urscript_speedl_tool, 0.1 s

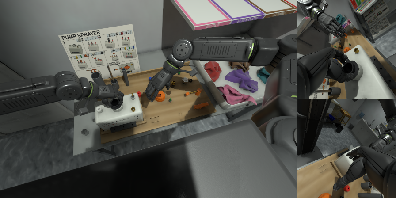R 51 461 280, -1 100 -3, -79 -3 -62, 81, tips 13 -10 103, 18 89 104, 3 90 105, -11 90 102, -24 88 86. L -149 477 241, 1 100 0, -90 1 -43, 32, tips 12 -17 104, 20 -61 105, 4 -62 105, -9 -36 47, -18 -35 43. Base. Head -15 61. Camera 682, 0 88 48, 100 0 0

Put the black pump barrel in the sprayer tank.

speedl(in_tool([0.009, 0.015, 0.009, 0.07, -0.01, -0.25]), a=5) # right
rq_move(0) # right
set_thumb([0.000, 0.000, 0.000]) # right
set_index([0.000, 0.000, 0.000]) # right
set_middle([0.000, 0.000, 0.000]) # right
set_ring([0.000, 0.000, 0.000]) # right
set_little([0.000, 0.000, 0.000]) # right
speedl(in_tool([0.000, 0.000, 0.000, 0.00, 0.00, 0.00]), a=5) # left
rq_move(203) # left
set_thumb([0.000, 0.000, 0.000]) # left
set_index([0.000, 0.000, 0.000]) # left
set_middle([0.000, 0.000, 0.000]) # left
set_ring([0.000, 0.000, 0.000]) # left
set_little([0.000, 0.000, 0.000]) # left
set_base([0.000, 0.000, 0.00])
set_head([0.00, 0.00])
